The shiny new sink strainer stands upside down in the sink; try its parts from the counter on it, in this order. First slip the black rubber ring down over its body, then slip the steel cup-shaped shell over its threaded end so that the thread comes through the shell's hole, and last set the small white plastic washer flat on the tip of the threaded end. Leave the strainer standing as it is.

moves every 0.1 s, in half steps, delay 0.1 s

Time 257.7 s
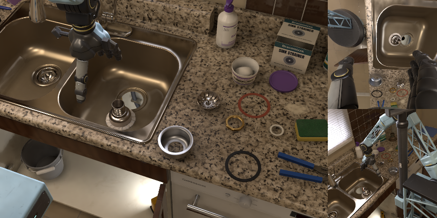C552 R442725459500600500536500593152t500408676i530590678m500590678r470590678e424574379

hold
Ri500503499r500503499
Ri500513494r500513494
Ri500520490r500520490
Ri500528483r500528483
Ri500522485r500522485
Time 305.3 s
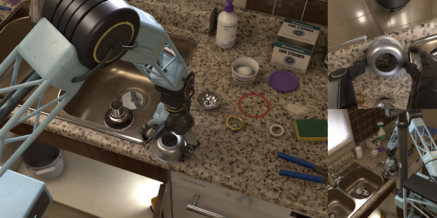C552 R500772429499600499424500566085t500452675i530605671m500560678r470611668e469606375

Rt500499501m500501500
Rt500498500m500501500
Rt500497500m500503500
Rt500491500i500506496m500506500r500509494
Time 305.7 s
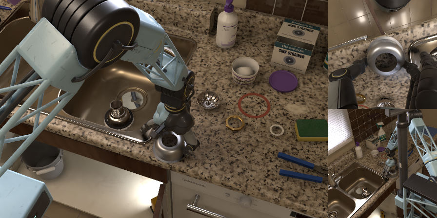C552 R500772429499600499424500566088t500451676i530605671m500562678r470604673e469606375

Rt500485500i500513491m500509500r500515489
Rt500485500i500515489m500507500r500512492
Ri500512491m500503500r500513489
Ri500508494m500499500r500509492
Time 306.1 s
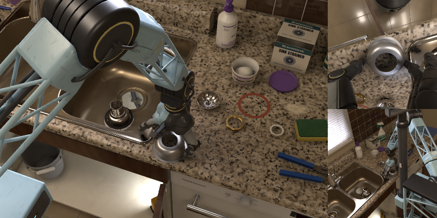C552 R500772429499600499424500566109t500437676i530618662m500570678r470615665e469606375

R498498499i500505496m500498500r500508493
R492498497m500497500
R484498495501500498500m500497500
R480496495m500497500r500501499
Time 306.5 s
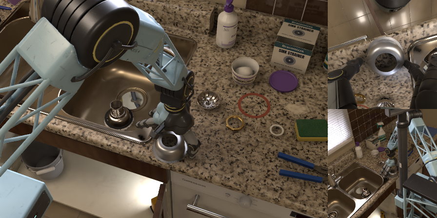C552 R499772428499600499425500566110t500434676i530624657m500568678r470624657e468605375

R482496496503500499500m500497500
R489498495
R493500496
hold
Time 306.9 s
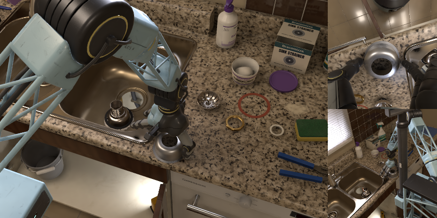C552 R496771427500600500425500566108t500434676i530624657m500565678r470624657e467604375

hold
hold
R498500499t500501500m500498500
R496500500t500504500m500494500
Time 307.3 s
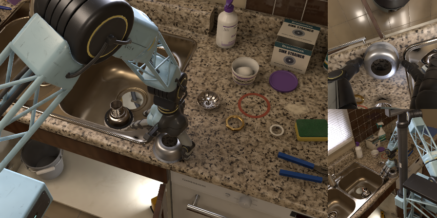C552 R495771427500600500425500566107t500434676i530624657m500565678r470625657e467604375

Rt500507500m500491500
Rt500510500m500489500
Rt500509500m500489500
Rt500508500m500494500
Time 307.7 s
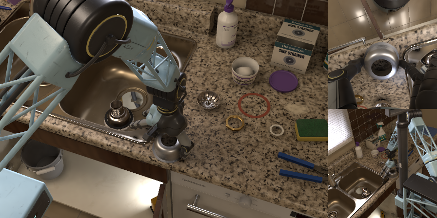C552 R495772428500600500425500566091t500440676i530624657m500555678r470625657e467604375

R498498499t500496500m500497500r500499501
Rt500498500i500496503m500493500r500494505
Ri500493506r500493506
R500500500t500505500i500493506m500492500r500492506
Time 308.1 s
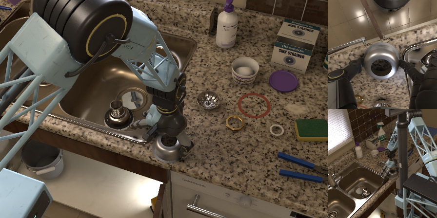C552 R495771428500600500425500566091t500438676i530621660m500552678r470620661e466603375

Rt500506500i500492506r500492506
Ri500493505r500492506
Ri500494504r500493505
Ri500494504r500492505
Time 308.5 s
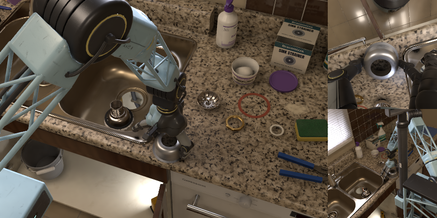C552 R495771428500600500425500566090t500439676i530613666m500552678r470612667e466603375

Ri500494504
hold
R500498500
R500490500
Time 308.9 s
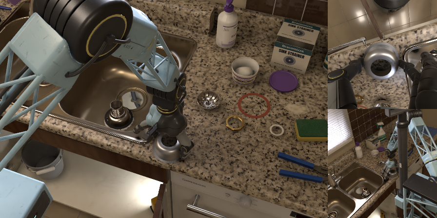C552 R495771428500600500425500566089t500439676i530607670m500552678r470606670e466603375

R500480500
R498470499
R497460501
R490454508500502500500
